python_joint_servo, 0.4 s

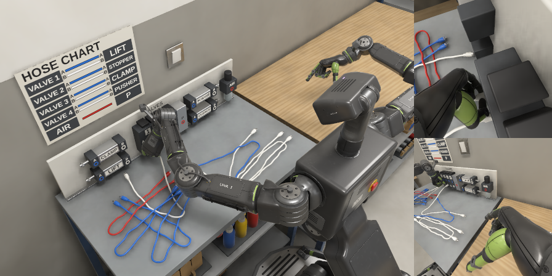R joints 60 100 -53 96 143 -69 -10, 364 -403 204, -17 65 -74, 97 26 1, 72, tips 15 -12 123, 15 105 124, 6 44 74, -10 40 66, -21 39 59. L joints 80 26 -71 55 54 -89 130, 680 259 54, 38 -37 -85, 6 -91 42, 1, tips 15 -35 105, 18 -58 108, 7 -45 63, -10 -43 56, -22 -42 51. Torso joints 377. Base. Camera -284 783 1147, 55 -46 -70, -67 -74 -4
right.servo_j([1.039, 1.752, -0.931, 1.675, 2.505, -1.210, -0.166])
right.gripper.move(0.072)
right.move_thumb(0.015, -0.012, 0.123)
right.move_index(0.015, 0.105, 0.124)
right.move_middle(0.006, 0.044, 0.074)
right.move_ring(-0.010, 0.040, 0.066)
right.move_little(-0.021, 0.039, 0.059)
left.servo_j([1.395, 0.458, -1.235, 0.951, 0.943, -1.547, 2.266])
left.gripper.move(0.001)
left.move_thumb(0.015, -0.035, 0.105)
left.move_index(0.018, -0.058, 0.108)
left.move_middle(0.007, -0.045, 0.063)
left.move_ring(-0.010, -0.043, 0.056)
left.move_little(-0.022, -0.042, 0.051)
torso.move(0.377)
base.move(0.000, 0.000, 0.000)

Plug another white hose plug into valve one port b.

right.servo_j([1.038, 1.750, -0.931, 1.674, 2.504, -1.210, -0.167])
right.move_index(0.016, 0.106, 0.124)
right.move_middle(0.007, 0.043, 0.074)
right.move_ring(-0.010, 0.040, 0.067)
right.move_little(-0.021, 0.039, 0.060)
left.servo_j([1.383, 0.483, -1.232, 1.011, 0.923, -1.537, 2.313])
left.gripper.move(0.000)
left.move_thumb(0.020, -0.052, 0.096)
left.move_index(0.022, -0.040, 0.097)
left.move_ring(-0.010, -0.044, 0.056)
left.move_little(-0.021, -0.042, 0.051)
